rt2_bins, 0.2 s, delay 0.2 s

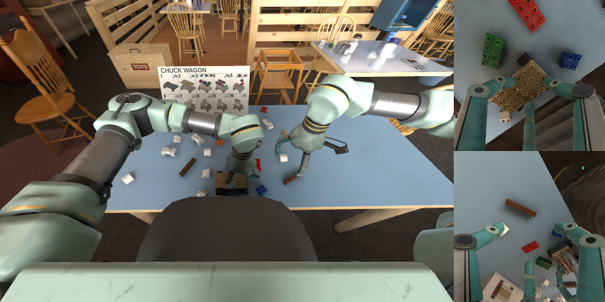R 400 -231 860, 0 0 -100, -41 91 0, 93, tips 0 -54 146, 47 27 146, -48 27 147. L 372 -47 786, 0 0 -100, -24 -97 0, 54, tips 0 35 146, 30 -18 146, -30 -17 146. Base. Head 0 52. Camera 101 -2 1287, 62 0 -79, 0 -100 0

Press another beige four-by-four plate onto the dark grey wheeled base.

0 128 128 128 128 128 128 88 128 128 128 128 128 128 128 128 128 129 127 129 128 128 128 175 128 121 128 122 131 128 134 131 128 128 128 128 128 128
